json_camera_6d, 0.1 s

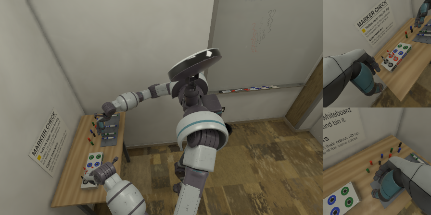R -492 215 1426, -3 99 16, -61 -14 78, 30, tips 21 33 153, 34 84 155, 9 83 155. L -367 441 1030, 5 72 69, 96 16 -24, 40, tips 21 -28 153, 34 -88 154, 9 -88 154. Base. Camera 2056, -5 -72 -69
{"right": {"position": [-0.492, 0.215, 1.426], "rotation": [-0.789, 0.073, -0.611, -0.614, -0.141, 0.776], "gripper": 0.030, "thumb": [0.021, 0.033, 0.153], "index": [0.034, 0.084, 0.155], "middle": [0.009, 0.083, 0.155]}, "left": {"position": [-0.367, 0.441, 1.030], "rotation": [0.285, -0.671, 0.685, 0.957, 0.163, -0.238], "gripper": 0.040, "thumb": [0.021, -0.028, 0.153], "index": [0.034, -0.088, 0.154], "middle": [0.009, -0.088, 0.154]}, "base": [0.000, 0.000, 0.000]}

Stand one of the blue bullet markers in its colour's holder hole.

{"right": {"position": [-0.492, 0.202, 1.438], "rotation": [-0.853, 0.118, -0.508, -0.520, -0.257, 0.814], "gripper": 0.030, "thumb": [0.021, 0.033, 0.153], "index": [0.034, 0.084, 0.155], "middle": [0.009, 0.083, 0.155]}, "left": {"position": [-0.367, 0.442, 1.030], "rotation": [0.285, -0.671, 0.684, 0.957, 0.164, -0.238], "gripper": 0.040, "thumb": [0.021, -0.028, 0.153], "index": [0.034, -0.088, 0.155], "middle": [0.009, -0.087, 0.154]}, "base": [0.000, 0.000, 0.000]}
